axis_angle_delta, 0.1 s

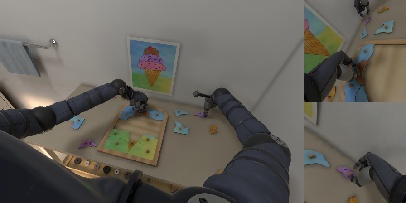R 711 -338 48, -1 0 -100, 100 0 -1, 11, tips 15 28 124, 15 66 125, 7 44 74, -10 40 66, -22 39 59. L 622 11 42, 2 -2 -100, -74 67 -3, 0, tips 15 -37 125, 16 -58 126, 7 -45 63, -10 -43 56, -22 -42 51. Base. Camera 62 -170 656, 71 16 -68, 25 -97 4

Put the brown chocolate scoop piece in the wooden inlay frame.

right position: 0.0 0.0 0.0; gripper: 1.1; thumb: 0.0 0.1 0.0; index: 0.0 0.0 0.0; middle: 0.0 -0.1 0.0; ring: 0.0 0.0 0.0; little: 0.0 0.0 0.0
left position: 0.0 0.0 -0.2; rotation: 0.27 -0.70 -0.66 0.4; gripper: 0.0; thumb: 0.2 -1.1 -0.3; index: 0.2 1.1 -0.4; ring: 0.0 0.0 0.0; little: 0.0 0.0 0.0
base: 0.0 0.0 0.0
